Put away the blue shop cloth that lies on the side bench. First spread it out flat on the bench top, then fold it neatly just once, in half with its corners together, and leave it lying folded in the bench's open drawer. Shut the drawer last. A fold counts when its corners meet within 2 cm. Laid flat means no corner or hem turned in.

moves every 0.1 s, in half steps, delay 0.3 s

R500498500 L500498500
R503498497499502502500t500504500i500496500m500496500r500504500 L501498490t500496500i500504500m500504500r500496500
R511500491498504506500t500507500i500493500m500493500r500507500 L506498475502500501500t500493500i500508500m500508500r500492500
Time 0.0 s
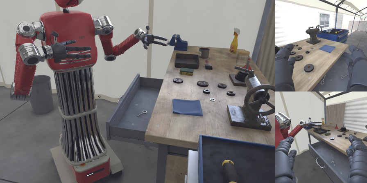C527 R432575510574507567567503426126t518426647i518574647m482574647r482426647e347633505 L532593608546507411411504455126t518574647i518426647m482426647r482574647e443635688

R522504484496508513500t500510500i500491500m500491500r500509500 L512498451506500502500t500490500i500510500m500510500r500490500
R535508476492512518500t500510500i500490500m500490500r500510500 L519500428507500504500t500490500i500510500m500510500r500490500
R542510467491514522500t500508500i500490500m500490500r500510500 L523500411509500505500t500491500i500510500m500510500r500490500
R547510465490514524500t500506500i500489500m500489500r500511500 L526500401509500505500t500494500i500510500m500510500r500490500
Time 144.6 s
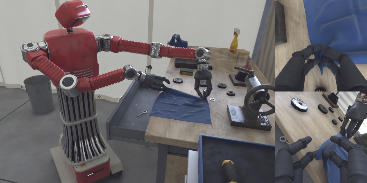C527 R542639541587545520545443432044t518470647i518530647m482507641r482492641e411627514 L594643519499586448413525542000t518503648i518493649m482492647r482507648e532602601

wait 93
R499498502 L499496502499496502500
R499498504498498499500 L501498503501490504500
R496498507496498501500 L503498503499484508500
R495498509494498500500 L503498503500478513500
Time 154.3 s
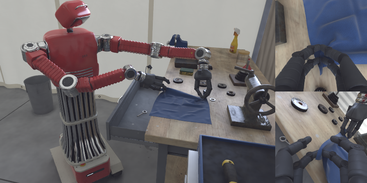C527 R542639541587545520545443432044t518470647i518530647m482507641r482492641e411627514 L594643519499586448413525542000t518503648i518493649m482492647r482507648e532602601

R494498511492496499500 L504498506500474515500
R494500511491496501500 L504500506500472515500
R493500510491496501500 L504500506500470515500
R494498511492496499500 L504500506500470515500
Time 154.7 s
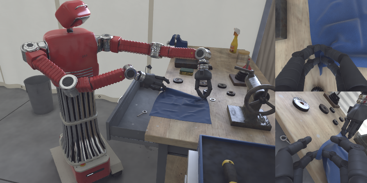C527 R541640542587546520546441434044t518470647i518530647m482507641r482492641e411627514 L595643519500586448407519532000t518503648i518493649m482492647r482507648e531602601

R493498508494496500500 L504500506500472515500
R494498511493496502500 L504500506500474515500
L503500505501480511500
R498498508496498501500 L503500503500488506500
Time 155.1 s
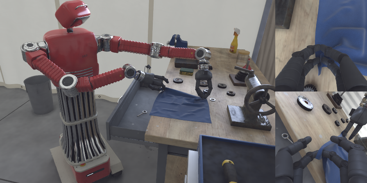C527 R540640544586547519548437439044t518470647i518530647m482507641r482492641e411627514 L596643520501586448401509511000t518503648i518493649m482492647r482507648e532602602

R497498503 L501500503501494503500
L499500502500498500500
hold
hold
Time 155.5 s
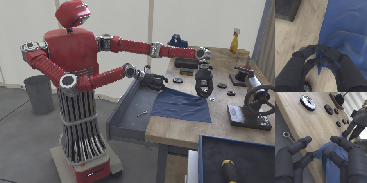C527 R540641545585549519550435442044t518470647i518530647m482507641r482492641e411626513 L597644521502586448400500497000t518503648i518493649m482492647r482508648e532602602

L499500502500500500500
hold
hold
hold
hold
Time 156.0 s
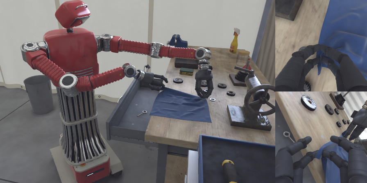C527 R540641545585549519550435443044t518470647i518530647m482507641r482492641e411626513 L597644521502586449400500495000t518503648i518493649m482492647r482507648e532602602

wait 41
R499494502t500503500i500497500m500511506r500490506 Lt500483491i500526486m500522489r500476487
R499492502t500507500i500494500 Lt500494495i500514491m500511493r500487492
Rt500510500i500491500 Lt500511498i500495496m500495498r500505497
Rt500506500i500495500r500495501 L500500500t500519499i500484498m500485500r500515499
Rt500505500i500495500 L500498500t500517500i500483500m500483501r500517500
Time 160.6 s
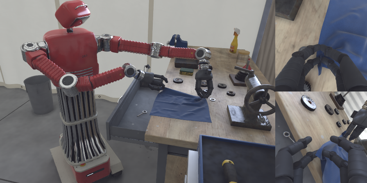C527 R540640545585549519550435443040t518472647i518528647m482511643r482489644e411626513 L597644521502586449400500495000t518503648i518493649m482492647r482507648e532602602

Rt500503499i500497499m500497499r500505499 Lr500515501
Rt500506498i500492497m500491497r500511497 Lm500492501r500510501
Rt500501500i500497500m500501500r500499500 Lm500495500r500507500
Lt500501500m500496500
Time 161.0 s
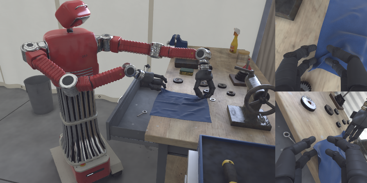C527 R540640545585549519550435443024t518481647i518521647m482518646r482482647e411626513 L597644521502586449400500495025t518521646i518480646m482479646r482520646e532602602

Rm500505502 Lm500497500
Rt500499500 Lm500499501r500501501
Lm500500501r500499501
hold
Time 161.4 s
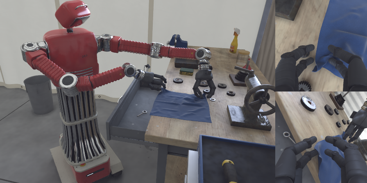C527 R540640545585549519550435443019t518483647i518518646m482517646r482484646e411626513 L597644521502586449400500496031t518523646i518476646m482474646r482528646e532602602

R494498504 L499496502t500498500i500502500m500501500
R484498512 L499490502t500496500i500505500m500505500r500495500
R472496516 L498484499t500496500r500491500
R463492516 L494480498t500496500i500505500m500505500r500494500
R456488511 L492484498t500496500i500504500m500505500r500494500
R453484502e470508469 L490492499m500505500r500495500
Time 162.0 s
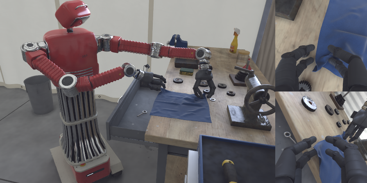C527 R538640546585549519550435443020t518482646i518518647m482518647r482482646e410627513 L597643521502586449400500496027t518522646i518478646m482475647r482526647e532602602

R458482493504502501500e474502471 L490496499t500499500i500502499m500503499r500497499
R468482483510510507500 L494500500t500495498i500509497m500509497r500491497
R478482476517516514500 Lt500499500i500500501m500502500r500499500
R486482466520520517500 L499502502t500498499i500503499m500504499r500495499
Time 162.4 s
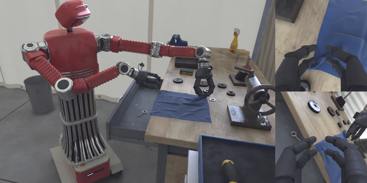C527 R530638548585549519550435443020t518482646i518518647m482518647r482482646e405630508 L596641520502586449400500496017t518517646i518483646m482481647r482518647e532601603

R488480458521522519500 L500502500t500502501i500496501m500498501r500503501
R489478456521522519500 L498502499m500498501
R491478457521522519500 L497502501i500497501r500503501
R491480457521522519500 L499504504
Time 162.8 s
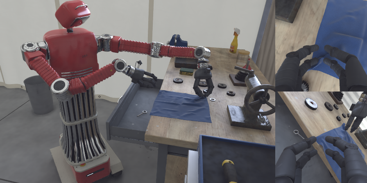C527 R525635542583554516548446431020t518482646i518518647m482518647r482482646e403629505 L595642520502586449400500496011t518514646i518487646m482486646r482513646e532602603

R489480456522522517500 L499502502
R488480458520522517500 L500502500
R491482463516520516500 L498500499
R493486475513514513500 L499500502
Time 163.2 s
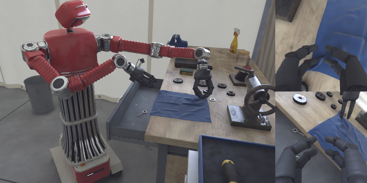C527 R523632533577563512543464417020t518482646i518518647m482518647r482482646e404625504 L595643520502586449400500496015t518516646i518484646m482484646r482516646e532603604

R496492486508508507500
hold
R498496499
hold
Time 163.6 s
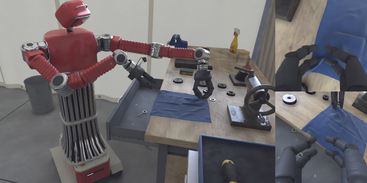C527 R521629525571570511534480408020t518482646i518518647m482518647r482482646e405621503 L595644520502586449400500496015t518516646i518484646m482484646r482516646e532603603

hold
hold
Lr500501500
R502498501
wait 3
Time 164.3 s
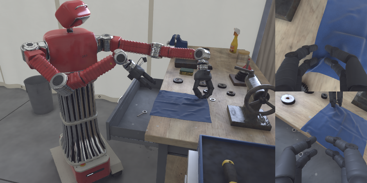C527 R520629524570570511533481407020t518482646i518518647m482518647r482482646e405620503 L595644520502586449400500496015t518516646i518484646m482484646r482516646e532603603

L501500504t500504500i500496500m500496500r500504500
L504500506t500507500i500493500m500491500r500509500
L508500509t500507500i500493500m500489500r500511500
L508498507m500489501r500510501
L508498507m500492501r500507501
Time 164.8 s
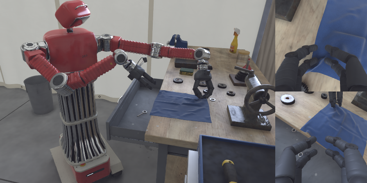C527 R521629524570570511533481407020t518482646i518518647m482518647r482482646e406620503 L595644520502586449400500496017t518517646i518483646m482484646r482516646e532603603

L508500507
L504500506
Lm500498501r500500501
Lm500499501r500499501
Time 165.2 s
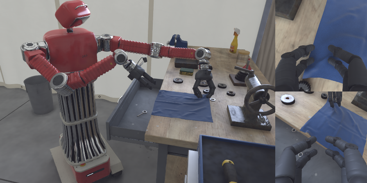C527 R521629524570570511533481407020t518482646i518518647m482518647r482482646e406620503 L597644521502586449400500496030t518524646i518477646m482474646r482526646e532602602

Lm500500501r500498501
R498496499t500498500i500502500m500502500r500498500 L501498503t500499500i500502500m500501500r500498500
R498494487501504504500t500495500i500506500m500505500r500494500 L501486503t500501500i500499500m500503499r500497499
R497492470504508508500t500494500i500506500m500506500 L501470503i500499500r500496499
R495490456506510508500t500496500m500504500 L499452504t500501500m500502500
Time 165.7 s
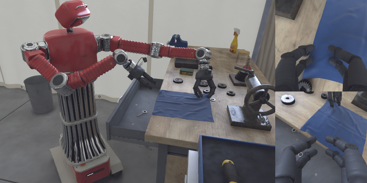C527 R520629524570570511533481407020t518482646i518518647m482518647r482482646e406620503 L597644522502586449400500496031t518524646i518477646m482473647r482528647e532602602

R491490449505510510500 L492446506r500499500
R493488451503510509500 L477450512502492501500
R495490458503508509500 L463458517504482501500
R495490463504508508500 L451464522504478501500e513514571
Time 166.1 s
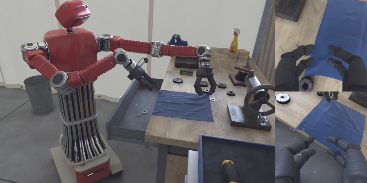C527 R520628518568573509529485406031t518476647i518523647m482523647r482477646e406618503 L598639522502586449400500496032t518524646i518476646m482475646r482524646e532599602

R495488456503508509500e502468494 L438462524503474503500
R493490449503510509500 L428460527505470504500
R493488445505512510500 L420456533507468504500
R493488445505512510500 L418460532507468504500
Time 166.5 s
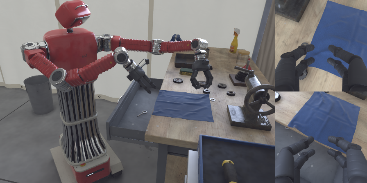C527 R519626508563577508524490403032t518476647i518524647m482524647r482476646e406613502 L591630525507587451401500485032t518524646i518476646m482476647r482524646e534600614

R494488446505512512500 L416468532507466504500
R494490452503510509500 L414478533506464506500
R495490465502508507500 L416486534506464506500
R495492475503506505500 L421494531509466505500
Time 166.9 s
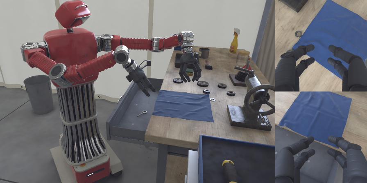C527 R518625497558582506517495402032t518476647i518524647m482524647r482476646e408606501 L576622531516589457407499463032t518524646i518476646m482476647r482524646e535599627

R499494479501504504500 L419504531509466505500
R499494479501504504500 L419510531506466506500
R496492480501504504500 L421512531506466506500
R497492484501504503500 L428510527507470504500
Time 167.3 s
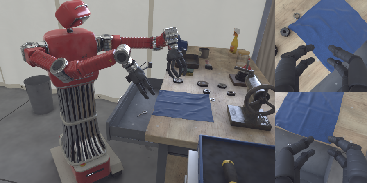C527 R517624488553585505512499401032t518476647i518524647m482524647r482476646e410600503 L558620538524591467420499440032t518524646i518476646m482476647r482524646e535598633

R498494487501504503500 L445508520505478504500
R499496491 L462504513503484503500
L480500508
L492498504502498501500
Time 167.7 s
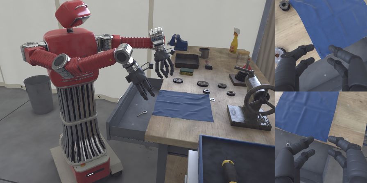C527 R516623484550586505509500400032t518476647i518524647m482524647r482476646e412596505 L542622545528593477436500423032t518524646i518476646m482476647r482524646e535598634

hold
hold
R508510502499500496500 L504510495
R520524504499500489500 L508526488
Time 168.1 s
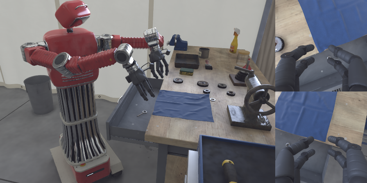C527 R516623483550587504508500400032t518476647i518524647m482524647r482476646e412594506 L537623546528594480442500418032t518524646i518476646m482476647r482524646e535598633

R534544507501500484500 L514544482
R545556510501500477500 L520556477
R546560513502500475500 L521560475
R542554512500500479500 L518554476497500501500
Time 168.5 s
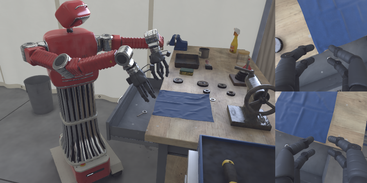C527 R518625483553585504508500400032t518476647i518524647m482524647r482476646e412597506 L538626545528594481442501418032t518524646i518476646m482476647r482524646e535599632

R527542507500500485500 L511542485
R513526504501500492500 L506528496
R504520501 L500520500
R499516502 L498516499
